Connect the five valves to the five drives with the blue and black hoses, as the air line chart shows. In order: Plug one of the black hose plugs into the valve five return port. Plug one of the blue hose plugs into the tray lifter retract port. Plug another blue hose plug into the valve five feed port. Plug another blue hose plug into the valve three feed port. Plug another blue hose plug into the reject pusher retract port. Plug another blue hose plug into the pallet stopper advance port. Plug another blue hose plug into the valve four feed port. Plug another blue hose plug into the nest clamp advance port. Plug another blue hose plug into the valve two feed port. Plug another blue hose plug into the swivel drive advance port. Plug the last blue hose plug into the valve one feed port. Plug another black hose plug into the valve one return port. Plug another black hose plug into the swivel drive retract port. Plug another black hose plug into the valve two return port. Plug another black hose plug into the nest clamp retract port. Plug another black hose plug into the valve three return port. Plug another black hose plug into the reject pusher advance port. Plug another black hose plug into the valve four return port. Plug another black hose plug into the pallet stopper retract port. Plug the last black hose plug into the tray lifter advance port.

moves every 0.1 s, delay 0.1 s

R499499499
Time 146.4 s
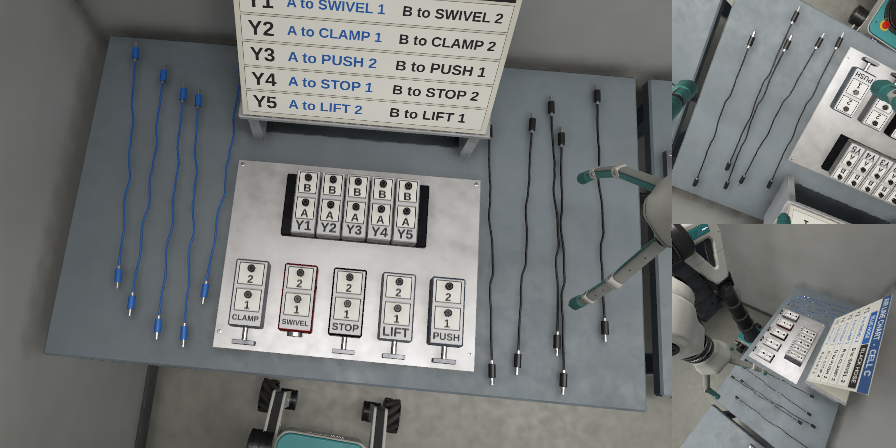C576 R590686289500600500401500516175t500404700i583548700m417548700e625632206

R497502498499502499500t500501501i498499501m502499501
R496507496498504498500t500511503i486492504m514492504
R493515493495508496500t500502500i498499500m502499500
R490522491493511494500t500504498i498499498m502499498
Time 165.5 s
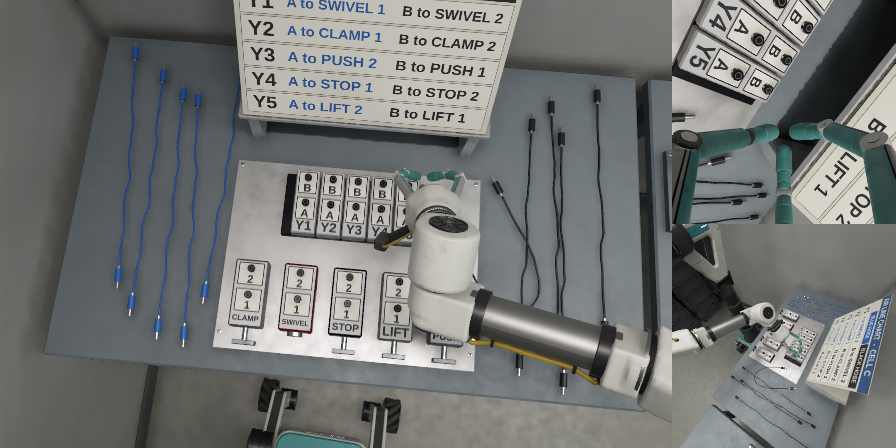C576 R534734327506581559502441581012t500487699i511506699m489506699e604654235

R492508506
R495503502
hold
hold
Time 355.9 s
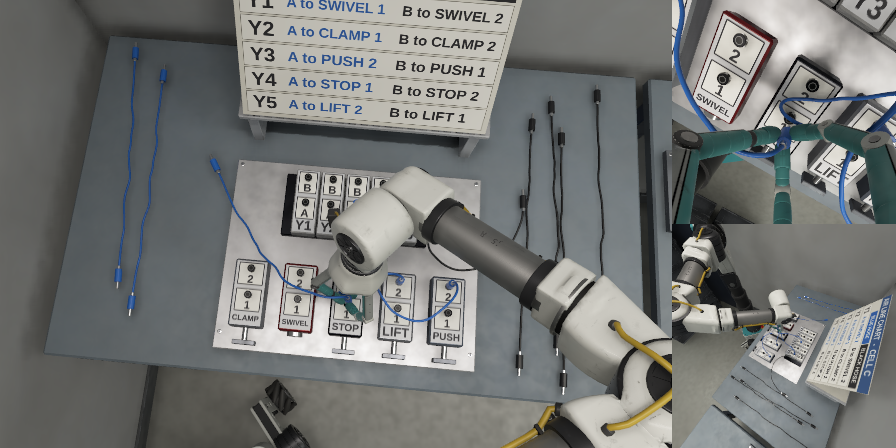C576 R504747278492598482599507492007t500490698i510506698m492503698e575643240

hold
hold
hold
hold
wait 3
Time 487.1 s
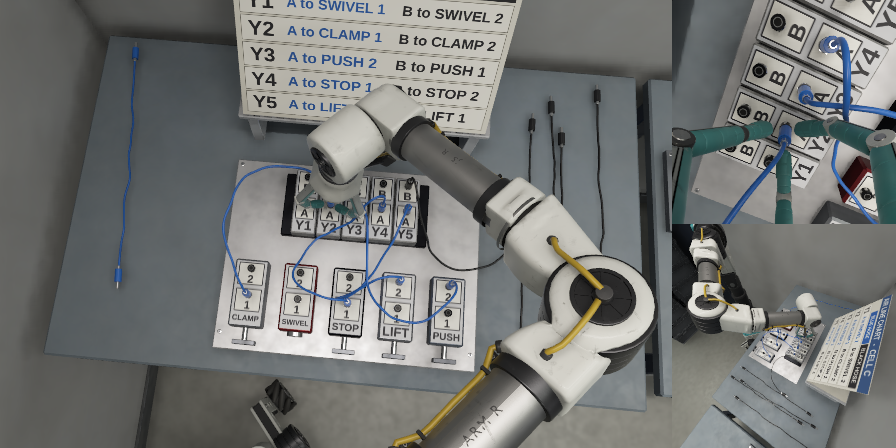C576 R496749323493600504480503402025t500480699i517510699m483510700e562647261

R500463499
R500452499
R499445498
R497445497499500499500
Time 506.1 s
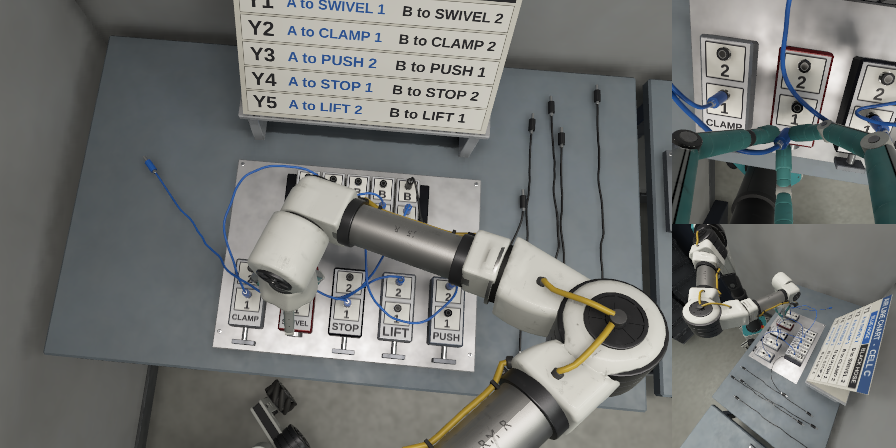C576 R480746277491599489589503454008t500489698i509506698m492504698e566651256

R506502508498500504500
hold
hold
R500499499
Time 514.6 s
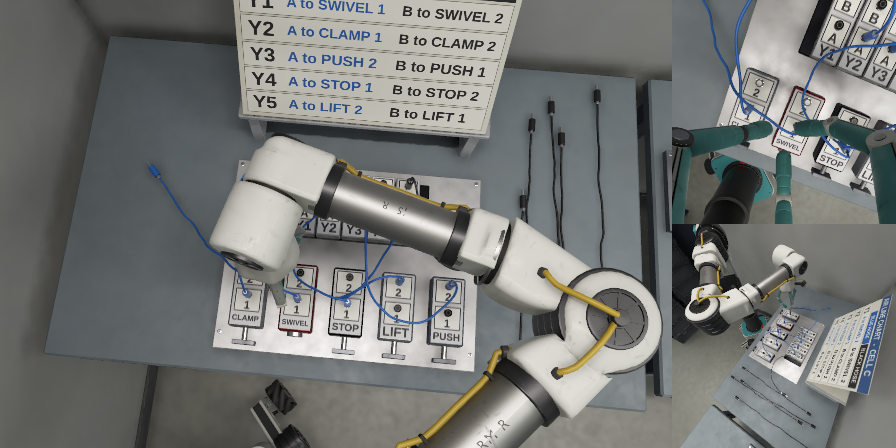C576 R475721287496600503597505477025t500481699i516509700m483509699e563649260

R491496506503493498500
R482493513505487496500
R473492520507482495500
R469493523508481495500
R470495523509480495500
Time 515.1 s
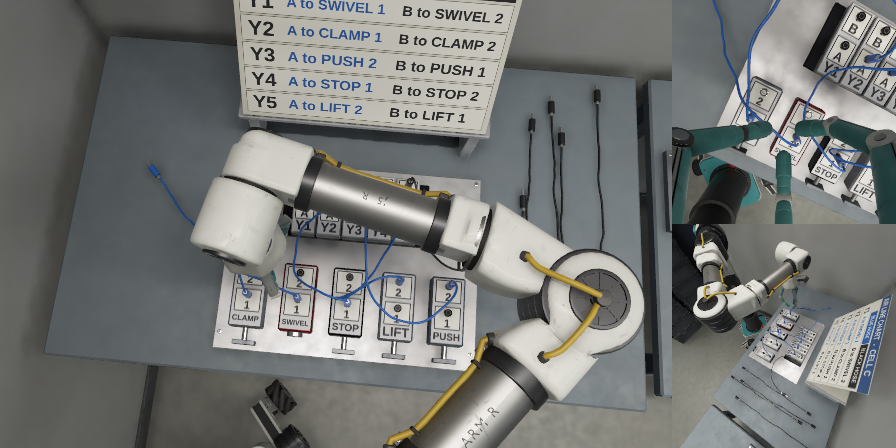C576 R470720292498600507599503488025t500481699i516509700m483509699e557648266

R471495522509480495500
R471495523509479495500
R471495523509479495500
R471496523509480496500
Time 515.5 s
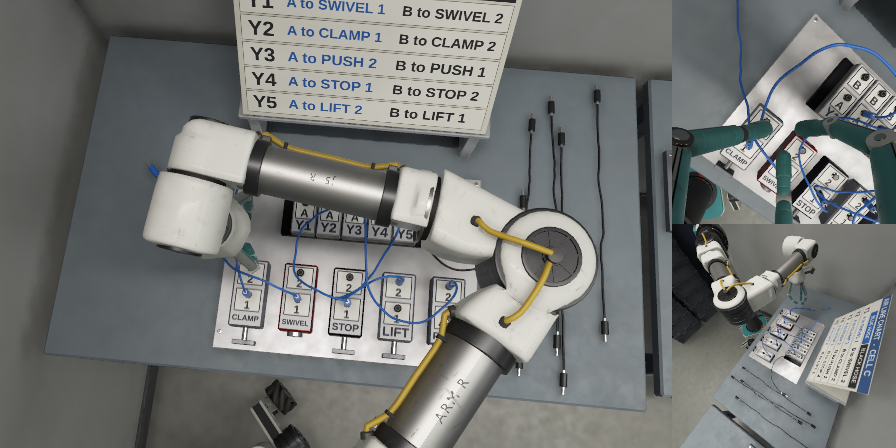C576 R461718301501599517599497512025t500481699i516509700m483509699e547647275

R471496522509480496500
R471497523509480496500e479495513
R471499524510480496500
R471506524510481497500
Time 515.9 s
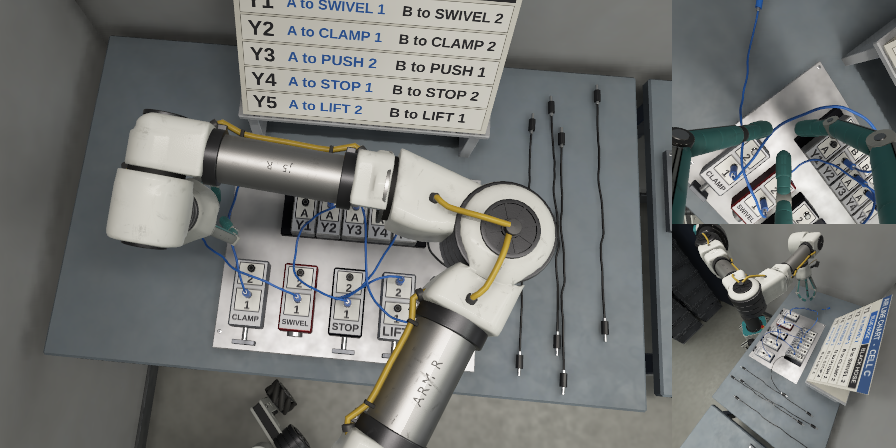C576 R451717310501596527593489535025t500481699i516509700m483509699e538646281

R471514523510481499500
R470522524511482501500
R470528524511483502500
R470533524511483503500e489509505
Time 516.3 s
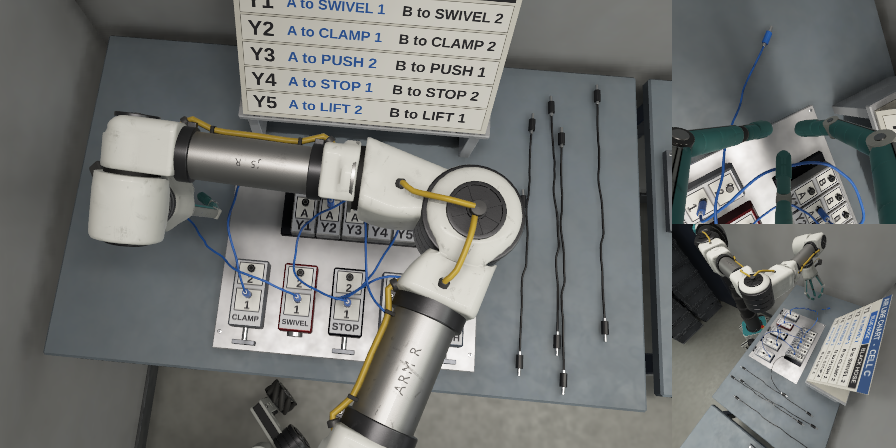C576 R440721319496593538583482553025t500481699i516509700m483509699e531646285

R469534524511483503500
R468533525511483503500
R468532525511483504500
R469533523511484504500
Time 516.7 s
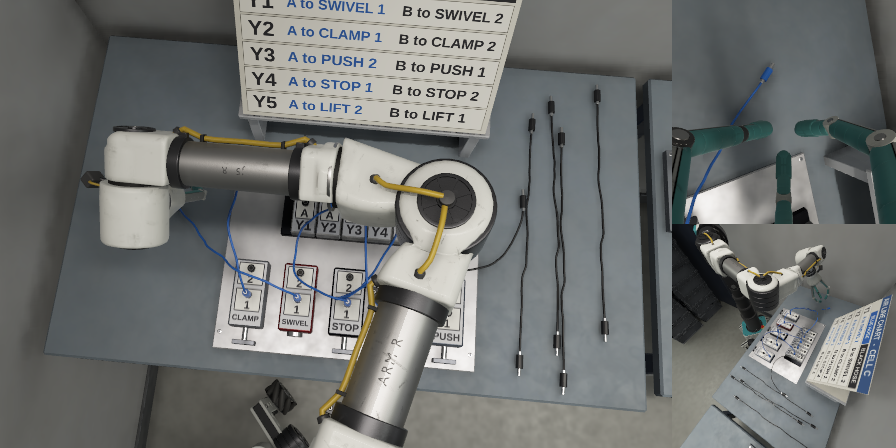C576 R429732329485587547572477566025t500481699i516509700m483509699e526649288

R471535521511484504500
R475539519511486504500
R480544515510489504500
R486545511510492505500e488520502
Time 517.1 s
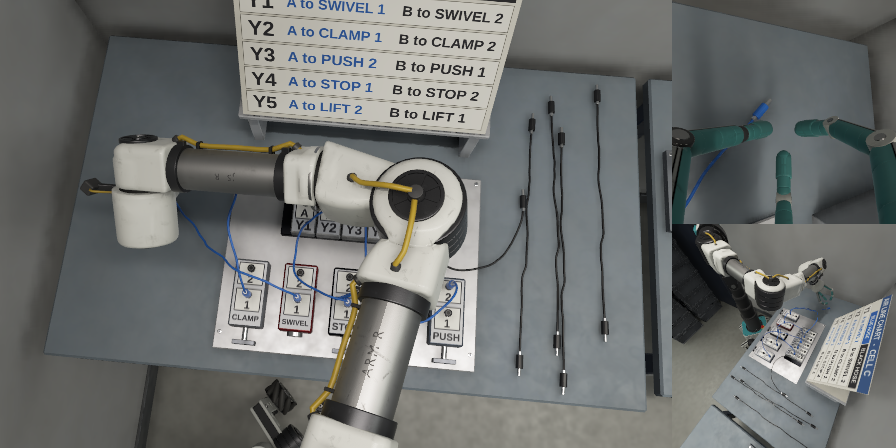C576 R418744338473580553560470575025t500481699i516509700m483509699e520654289

R490543507508494505500
R494535504507495504500
R496527502505497503500
R498515501
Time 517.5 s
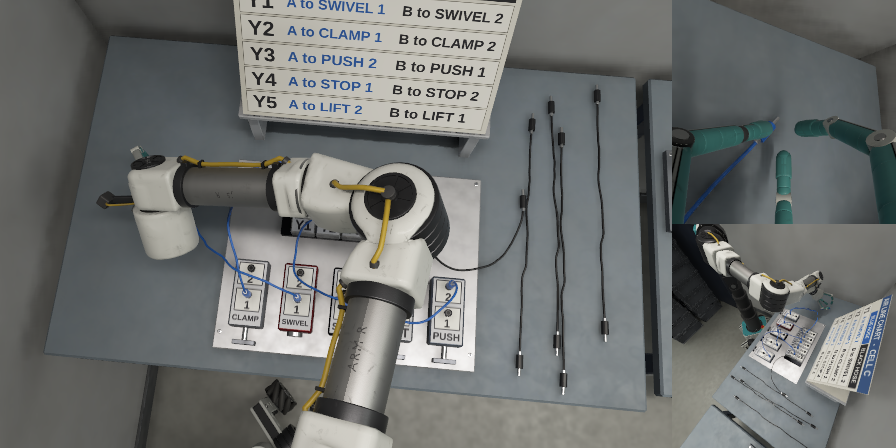C576 R413759342464573558555466576025t500481699i516509700m483509699e516661290

hold
hold
hold
R498503500500499500500
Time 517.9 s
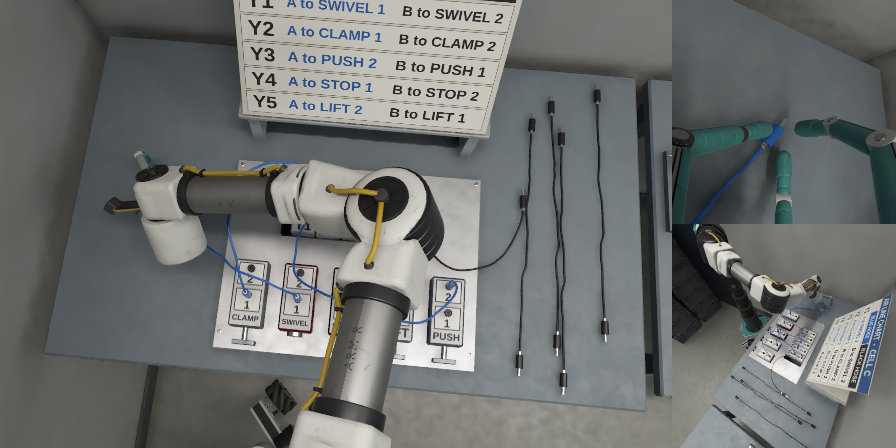C576 R412763342462571560554465576025t500481699i516509700m483509699e515664290

R497507502i499499500m501500500
R496510503500498500500t500501500i499500500
R497509503t500502500i499500500m502499500
R498507501t500504499i494497498m505497498
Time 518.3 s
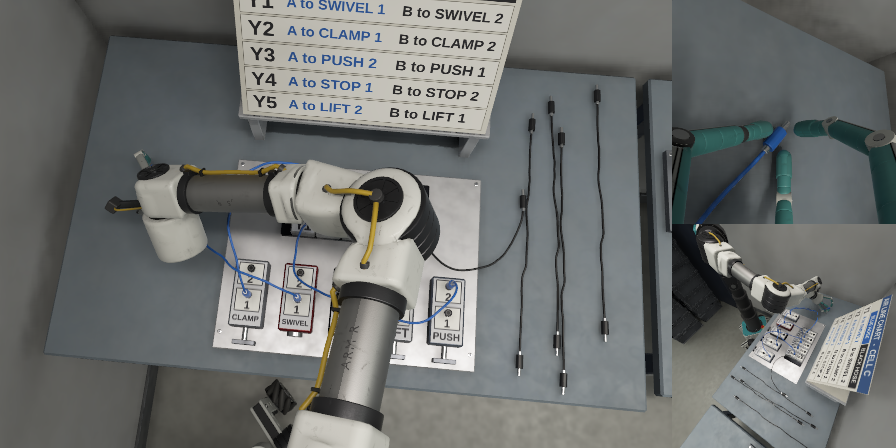C576 R411766343461571559553465577023t500481699i515509700m484509699e514664290

R499505500t500502500i498499500m502499500
R500504499t500501500i498499500m502499500
R501504499t500503500i495497499m505497499
Rt500503499i494496498m506496498
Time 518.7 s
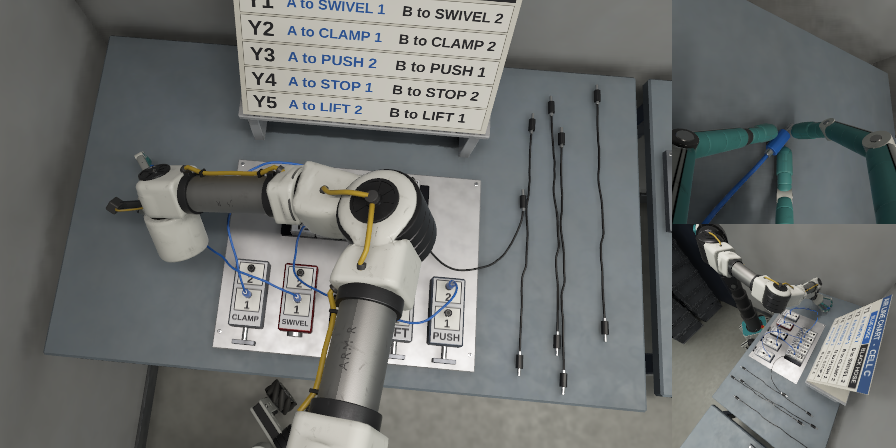C576 R411767344461571559553465577015t500486698i512507699m488508699e513666290

Rt500503499i495497498
Rt500502500m504496499
R502502499
hold
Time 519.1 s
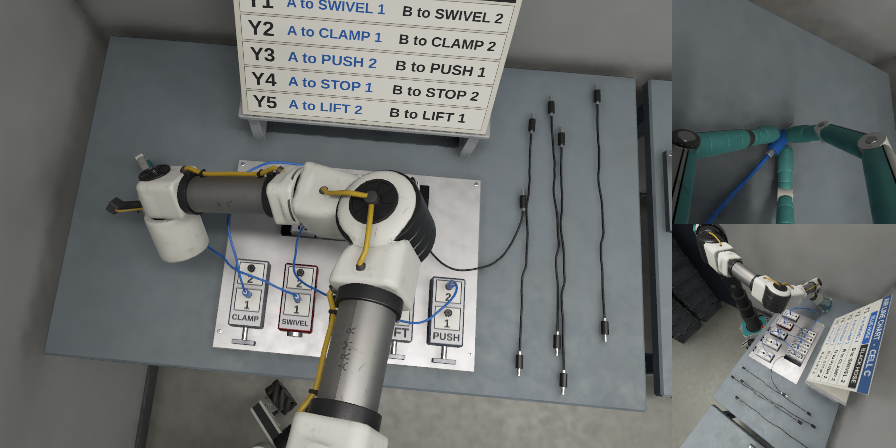C576 R411767344461571559553465577008t500489698i507504697m490508699e513666290

Rm504495498
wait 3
R502500499
R502498499
R502494499
